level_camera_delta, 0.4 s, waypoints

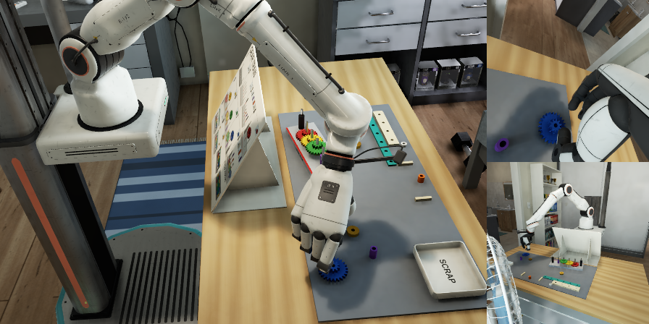R 129 784 643, 0 100 0, -42 0 -91, 22, tips 24 36 155, 24 97 157, 9 62 105, -14 57 93, -30 56 84. Base. Camera 842, -5 63 78, 100 7 0

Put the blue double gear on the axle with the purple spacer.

R502536501500500500501t500500500i500500500m500500500r500500500l500500500 B500500500
